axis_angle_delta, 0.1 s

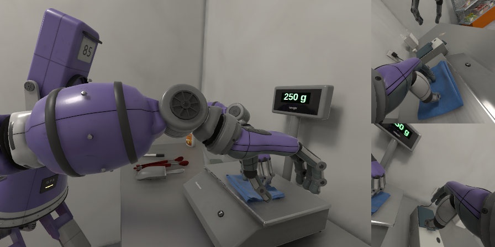R 763 -2 1138, 43 19 -88, 80 37 47, 50, tips 15 14 124, 21 79 125, 4 79 125, -12 79 122. L 706 209 1033, 2 -2 -100, -69 72 -3, 36, tips 15 -22 124, 21 -73 125, 4 -73 125, -13 -72 122. Camera 713 -319 1290, -40 90 -17, 91 41 4

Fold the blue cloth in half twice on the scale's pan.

right position: 0.0 0.0 0.0; gripper: 5.0; thumb: 0.0 0.0 0.0; index: 0.0 0.0 0.0; middle: 0.0 0.0 0.0; ring: 0.0 0.0 0.0
left position: 0.0 0.0 2.1; rotation: -0.89 -0.45 0.00 0.5; gripper: 3.7; thumb: -0.1 0.0 0.0; index: 0.0 -0.1 0.0; middle: 0.0 0.1 0.0
